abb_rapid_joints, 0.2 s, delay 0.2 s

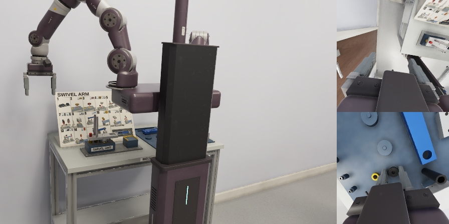R joints 37 47 72 41 33 31 -142, 369 -343 18, 8 29 -95, 96 -26 0, 33. L joints 54 15 21 107 0 36 -53, 268 474 313, 0 1 -100, 0 -100 -1, 94. Torso joints 855. Base. Camera -1060 650 551, 83 -52 -23, -51 -86 7
T_ROB_R: MoveAbsJ [37.0,47.0,71.6,41.2,32.7,31.1,-141.5], vmax, fine, tool0;
T_ROB_R: g_MoveTo 33.3;
T_ROB_L: MoveAbsJ [53.8,14.9,21.2,107.5,-0.5,36.2,-53.4], vmax, fine, tool0;
T_ROB_L: g_MoveTo 94.0;
Set_torso [854.9];
Set_base [0.0,0.0,0.0];

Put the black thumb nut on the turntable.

T_ROB_R: MoveAbsJ [37.0,47.6,71.1,41.0,32.3,31.4,-141.1], vmax, fine, tool0;
T_ROB_R: g_MoveTo 20.1;
Set_base [0.1,0.1,0.0];
